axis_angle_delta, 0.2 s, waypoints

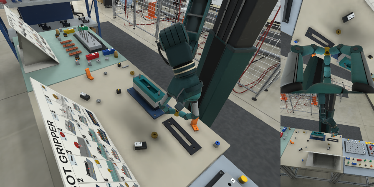R 246 344 152, 0 1 -100, 51 -86 -1, 14, tips 0 -16 135, 13 8 136, -13 8 135. Base. Camera 431 658 551, -13 -72 -68, -99 14 4

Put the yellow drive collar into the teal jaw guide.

position: 1.3 -5.1 0.3; rotation: -0.08 -0.02 -1.00 6.0; gripper: 0.0; thumb: 0.0 0.4 -0.3; index: -0.7 -0.4 -0.5; middle: 0.7 -0.3 -0.4
base: 0.0 0.0 0.0
